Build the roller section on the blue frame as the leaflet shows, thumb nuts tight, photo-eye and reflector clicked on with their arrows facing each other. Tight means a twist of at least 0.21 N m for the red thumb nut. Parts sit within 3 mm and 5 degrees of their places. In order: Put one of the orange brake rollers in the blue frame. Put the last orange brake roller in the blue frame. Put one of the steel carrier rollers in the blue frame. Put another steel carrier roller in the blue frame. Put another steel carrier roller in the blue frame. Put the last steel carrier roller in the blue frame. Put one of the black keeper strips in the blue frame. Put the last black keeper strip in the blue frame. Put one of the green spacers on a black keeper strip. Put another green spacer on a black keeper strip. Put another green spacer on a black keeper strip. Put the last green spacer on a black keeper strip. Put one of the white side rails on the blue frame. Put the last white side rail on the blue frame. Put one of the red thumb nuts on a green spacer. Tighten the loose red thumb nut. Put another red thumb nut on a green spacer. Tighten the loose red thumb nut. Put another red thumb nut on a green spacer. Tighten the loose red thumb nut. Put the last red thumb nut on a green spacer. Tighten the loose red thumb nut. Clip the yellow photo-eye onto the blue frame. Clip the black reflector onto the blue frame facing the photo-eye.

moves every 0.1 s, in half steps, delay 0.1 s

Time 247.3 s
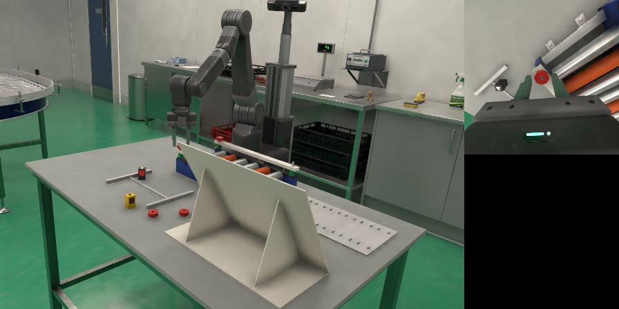C518 R454613616500600500598500519041e503495667

R499464482496484502500
R497482468496476502500
R496498456496468504505
R496508450496464504500
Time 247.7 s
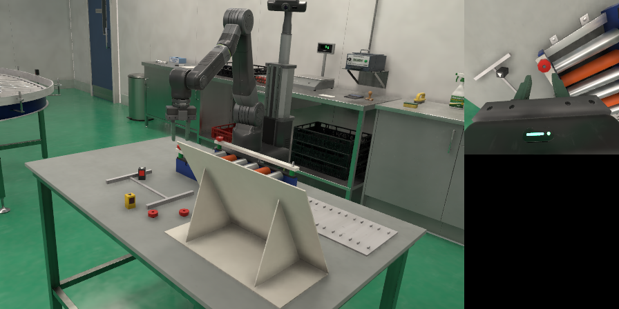C518 R453607610499600498594501533041e504495669

R496508450494464504500
R494510450494464504500
R494508450494464506497
R496510450494464506500
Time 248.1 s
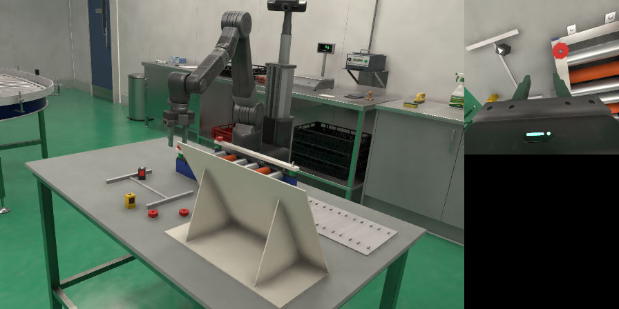C518 R452609599497600494581506558046e503497662

R496510452494464506500
R496508452494464508507
R496508450496464508500
R496508450496464508500
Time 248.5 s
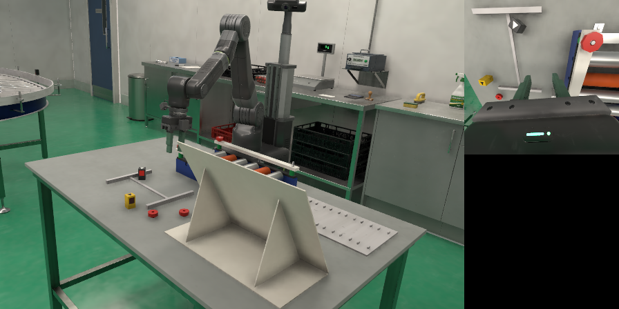C518 R451612588494599489562512577043e501501656

R494508452496464508500
R494508452496464508500
R496508450496464508500
R496508450496464510500
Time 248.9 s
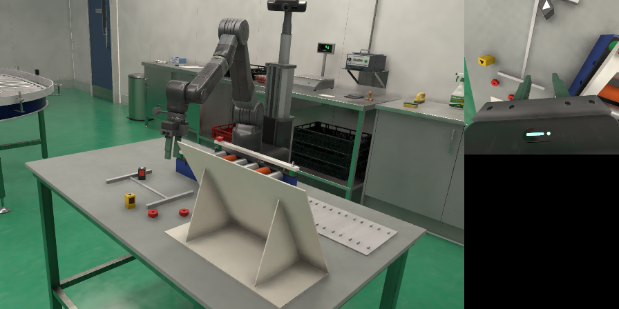C518 R450614576492599485538517591043e500505649

R494508452496464510500
R494508452496464510500
R496508452496464510500
R496508452498464510500
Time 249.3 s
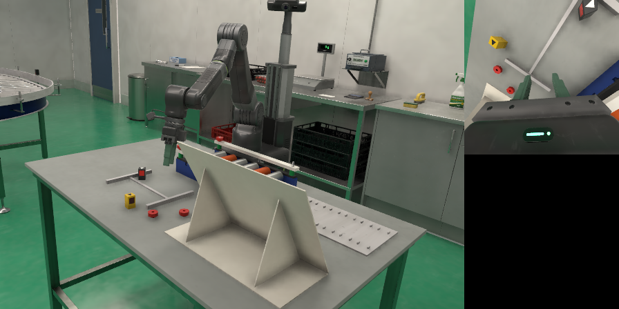C518 R448616565489597480510521597043e499509642

R494508452498466510500
R494508450499466512500
R494508450499464512500
R496508452499464512500
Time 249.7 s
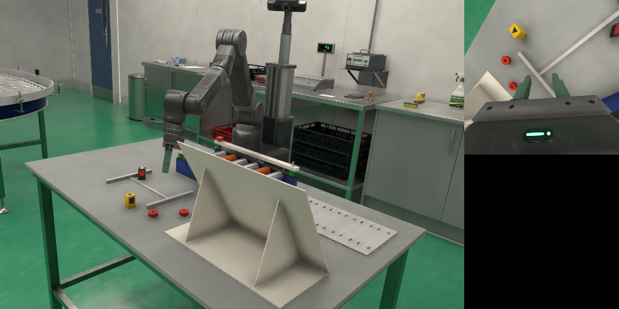C518 R447618554487596477482521596043e498514636

R496508452499466512500
R496506452499466514500
R494508452499466514500
R494508452499466514500
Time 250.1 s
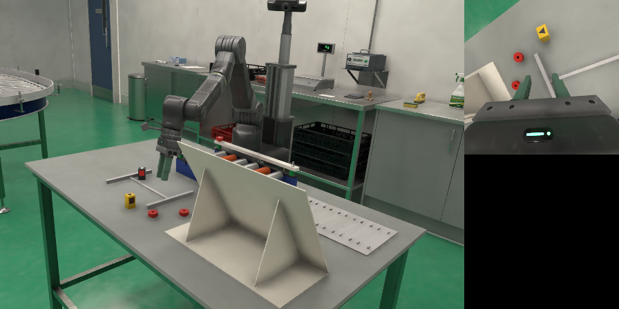C518 R446620543484595473455518587043e498520630

R494508452499466514500
R494508452501466514500
R494506450501466516500
R496508450501466516500
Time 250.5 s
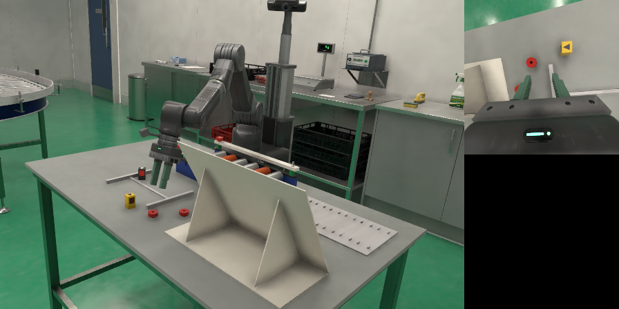C518 R445623531482593469432511573043e497527623

R496510454501466516500
R494516460501470514500
R494522466499476512500
R497528478498486508500
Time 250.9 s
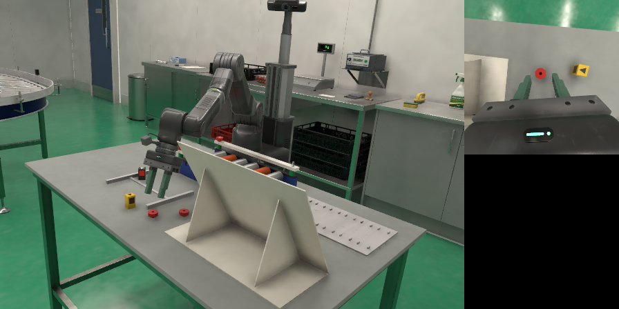C518 R444626521479591465416502554043e497535617

R500530490500492504500
R500520498
R500512502
hold
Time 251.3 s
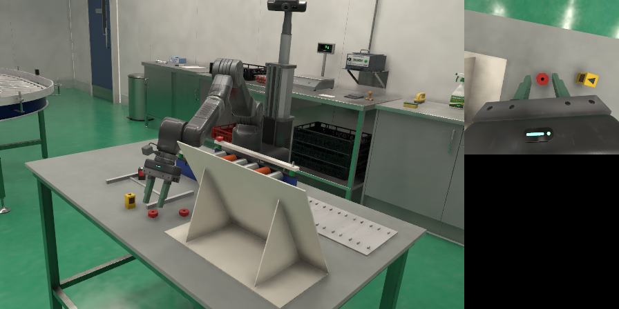C518 R443632518479591464413500550043e496540614

hold
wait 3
R500496504
hold
hold
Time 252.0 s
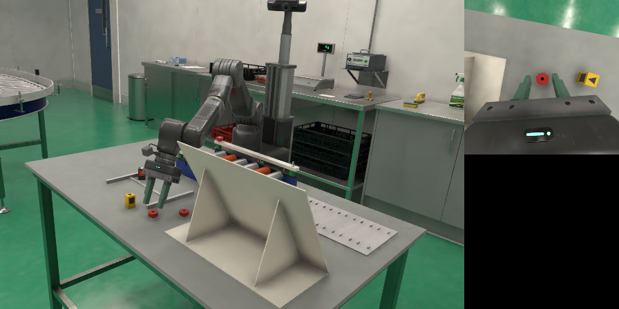C518 R443632519479591464413500550043e496540614

hold
R500518504
R500536504498500500500
R500538504
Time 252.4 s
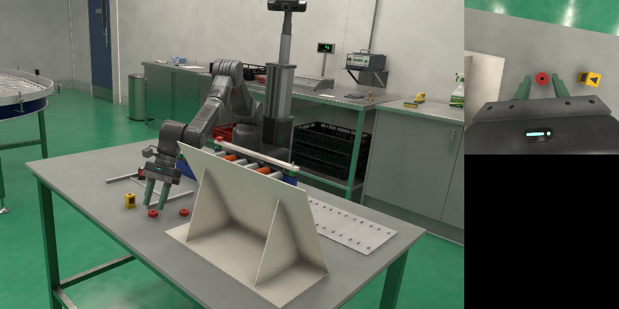C518 R444635519479591464413500550043e496541614

R500526504
R500516504
R500504502
hold
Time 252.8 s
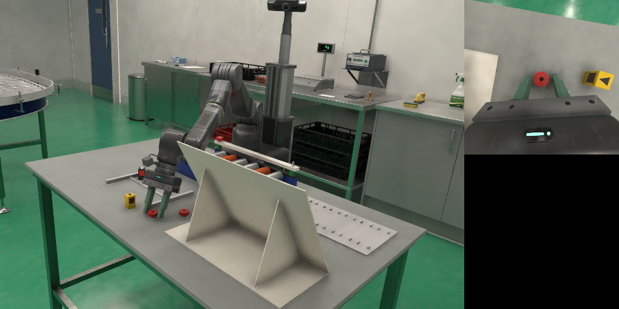C518 R443640519479590463413500550043e495544612

R500498502500500500470
hold
hold
hold
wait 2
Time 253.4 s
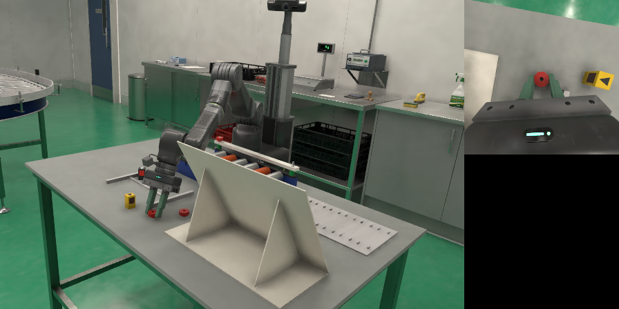C518 R443640519479591463413500550028e495544612

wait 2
R500480502
R502456504
R512428507500496500500
R525414511502490500500
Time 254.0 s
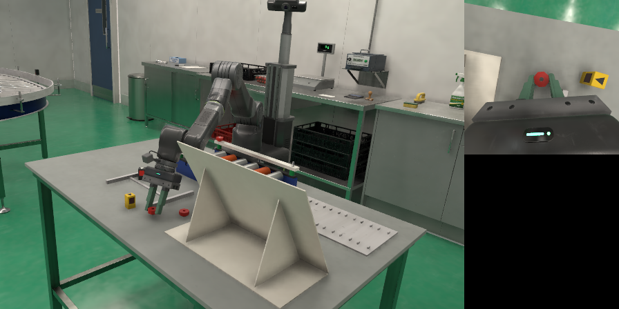C518 R444636519479590463413500550028e496541613

R541408516504484498500
R555414521504480498500
R569426527504474498500
R579438528506470500500
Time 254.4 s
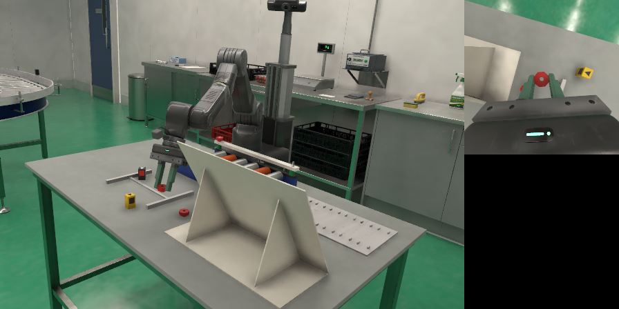C518 R452618522484591463408500540028e501529621

R584448530504468500500
R586456530504468498500
R586464532502468498500
R588470532502466498500
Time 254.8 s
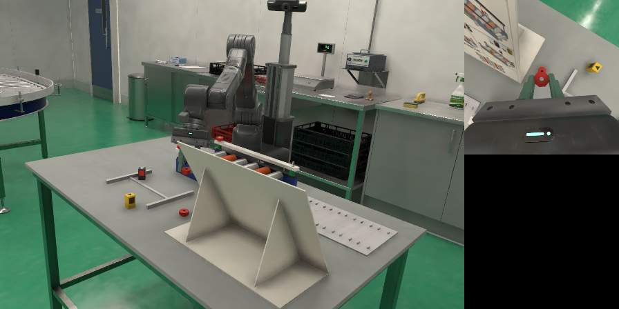C518 R470606528493592463401499517028e508517629

R588472532502466498500
R586472532500466498500
R586472532498466498500
R588472532498468498500
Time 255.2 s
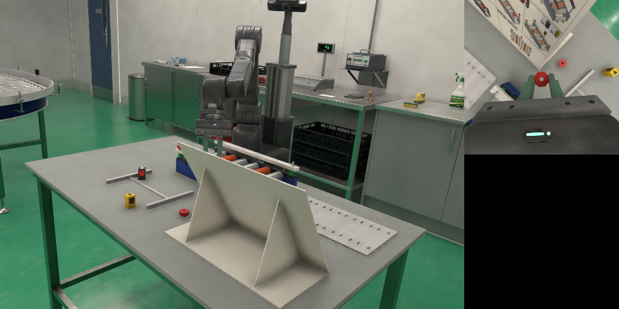C518 R489600535503593463400500492028e515509638

R587474530498468498500
R586476530498466498500
R584484530496468498500
R577496528496472498500
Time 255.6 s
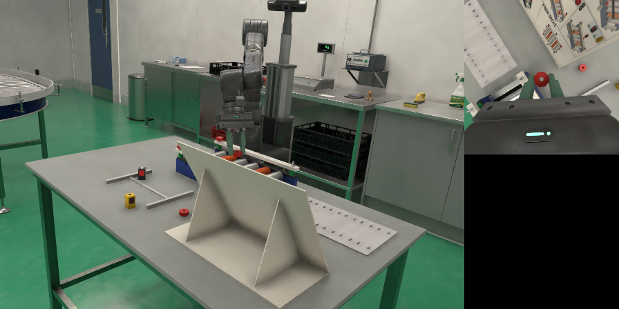C518 R508595541513592463406500467028e521504646

R559520523496478498500
R539540516496484498500
R516542507498492498500
R504532504
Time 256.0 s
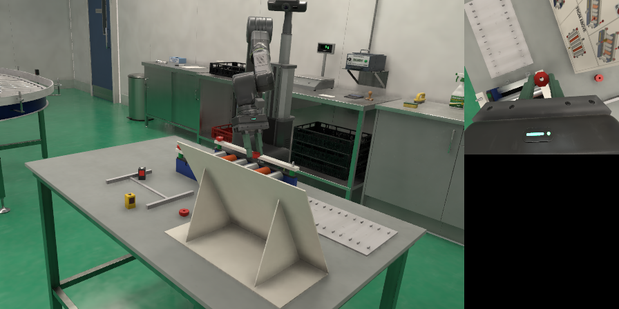C518 R522599545520591463413500451028e525502648

R500516504
R500504504
hold
R500498502
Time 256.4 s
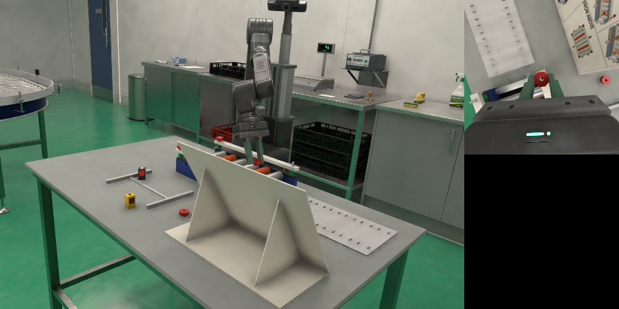C518 R522604546521590463413500450028e525503646

hold
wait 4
R500514504
R498530504
R498534502
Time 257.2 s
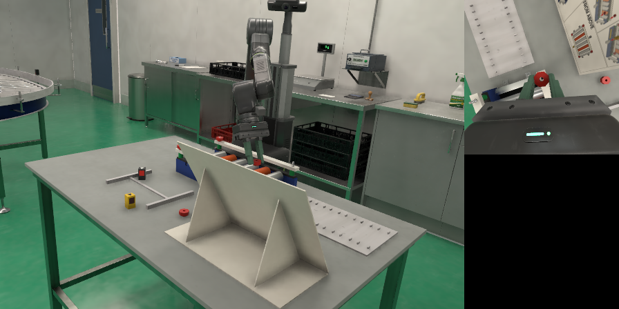C518 R522605546521591463413500450028e525503646

R498528502
R498522502
R500518502
R500518504
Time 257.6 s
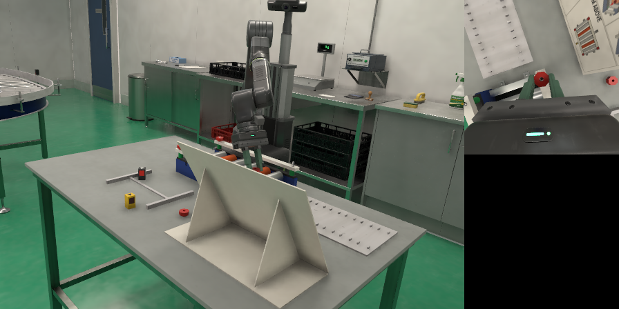C518 R522612546521590463413500450028e524505643

R500518504
R500510502
hold
hold
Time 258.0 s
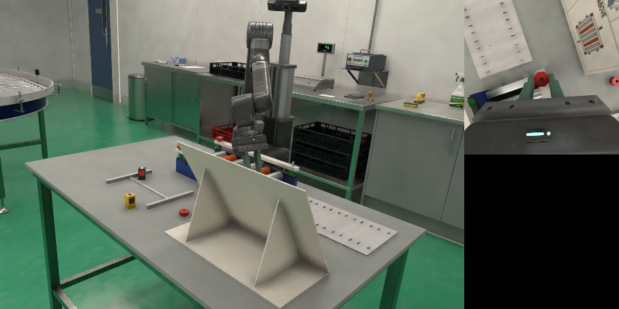C518 R522615546521590463413500450028e524506641

R500498502
hold
hold
hold
R500498502500500500514
R500498502500500500512
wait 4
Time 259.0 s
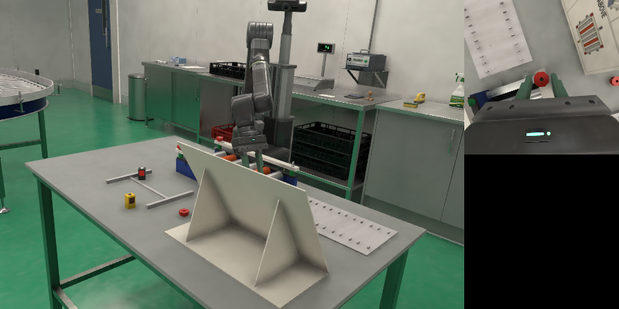C518 R522615546521591463413500450042e525506641

R500498504500498502500
R500498504502494504500
R500498504504488508500
R500498502505480514500
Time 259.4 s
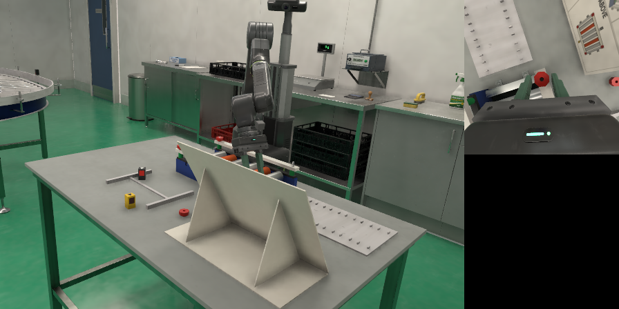C518 R522615546521591464414499449040e525507641

R500498502507474516500
R500496502509472518500
R498498502511470518500
R500498502511470516500
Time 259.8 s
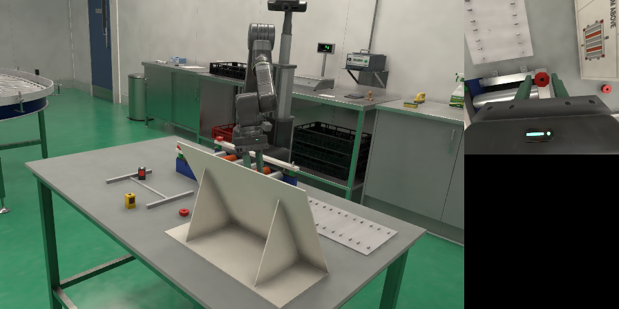C518 R522615546516595473425493434040e526508639

R500498504511470516500
R500498504511470516500
R500500502513470513500
R500502502513470511500
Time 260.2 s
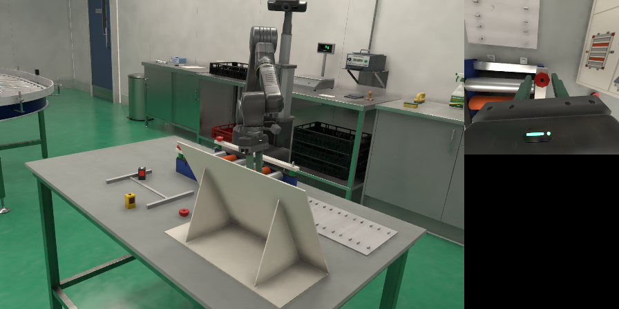C518 R522615546509598484444492418040e528511635

R500502504513470511500
R500498504513472511500
R500500502512474509500
R500500502508480506500
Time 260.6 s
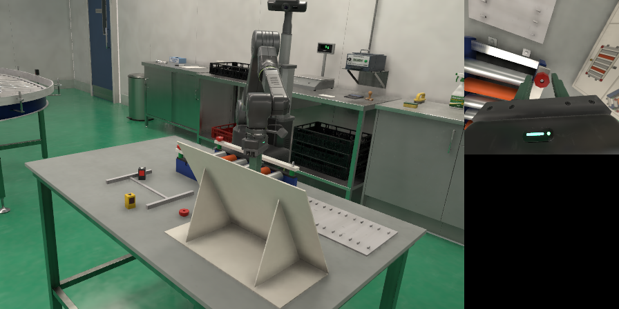C518 R522615546503600495464496407040e530514631

R498498504504488504500
R498498504502496502500
hold
hold
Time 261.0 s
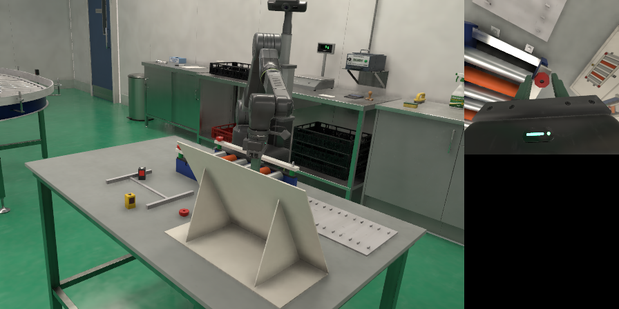C518 R522615546500600500474500403040e531516629

R500498502500500500482
hold
hold
R500498504
hold
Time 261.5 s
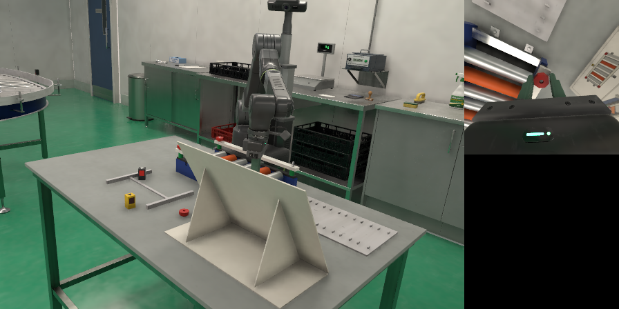C518 R522615546500600500474500403029e531516629

hold
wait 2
R500498502500546500500
R500498502500592500500
R500498502500606500500
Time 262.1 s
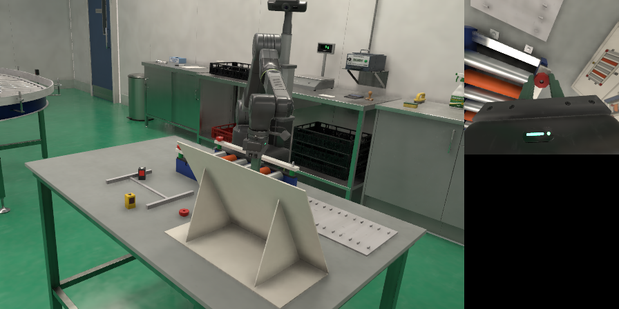C518 R522615546500600500461500408028e531516629

R500498504500606500500
R500498504498608500500
R500498504500608500500
R500498504500608500500
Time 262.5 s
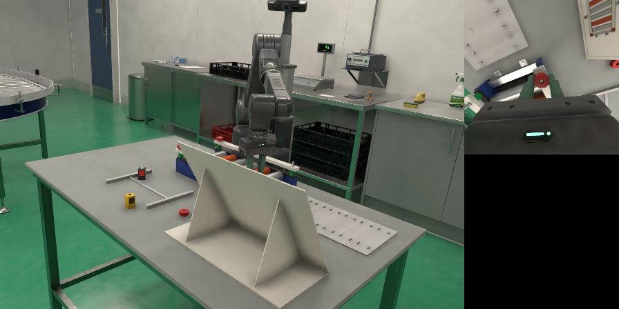C518 R522616546500600500406500465028e531516629

R500498504500608500500
R502498504500608500500
R502498504500608500500
R502498504500608500500
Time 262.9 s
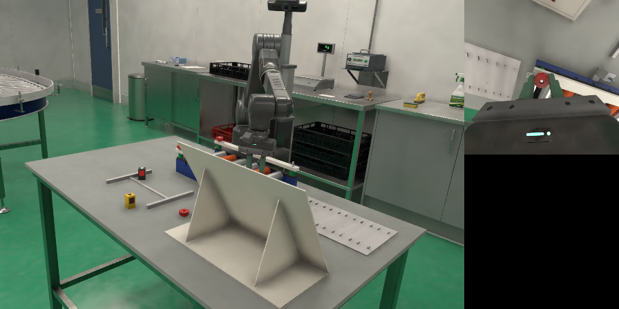C518 R522616546500600500410500545028e531516629

R502498504500608500500
R502496504500608500500
R502496504500608500500
R502496502500608500500
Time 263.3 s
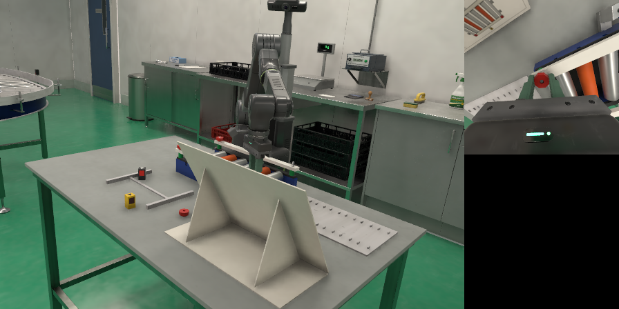C518 R522616546500600500472500596028e531516629

R502496502500608500500
R502496502500608500500
R502496502500608500500
R502496502500608500500
